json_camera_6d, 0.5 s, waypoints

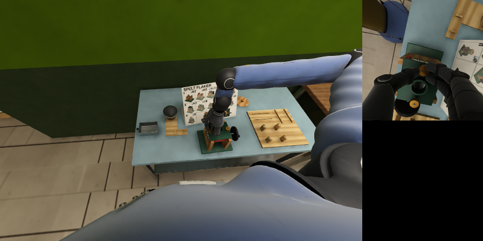R 183 55 813, 0 55 84, -31 -80 52, 14, tips 0 -18 176, 15 17 177, -15 18 178. Base. Camera 891, 0 -54 -84
{"arm": {"position": [0.183, 0.055, 0.813], "rotation": [-0.950, 0.262, -0.171, -0.313, -0.795, 0.520], "gripper": 0.014, "thumb": [0.000, -0.018, 0.176], "index": [0.015, 0.017, 0.177], "middle": [-0.015, 0.018, 0.178]}, "base": [0.000, 0.000, 0.000]}

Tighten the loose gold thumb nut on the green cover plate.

{"arm": {"position": [0.184, 0.056, 0.813], "rotation": [-0.969, 0.212, -0.131, -0.249, -0.809, 0.532], "gripper": 0.000, "thumb": [0.000, -0.015, 0.175], "index": [0.015, 0.015, 0.177], "middle": [-0.015, 0.015, 0.177]}, "base": [0.000, 0.000, 0.000]}
